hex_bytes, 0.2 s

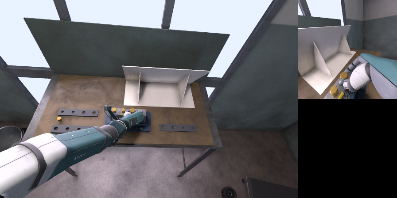R -17 663 406, -15 68 72, 98 0 21, 10, tips 18 29 124, 16 64 125, 7 45 62. Base. Camera 1638, 7 80 59, 100 -9 0

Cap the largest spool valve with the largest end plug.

81E8077EB800800800D878077C680280184C803800800800800800800
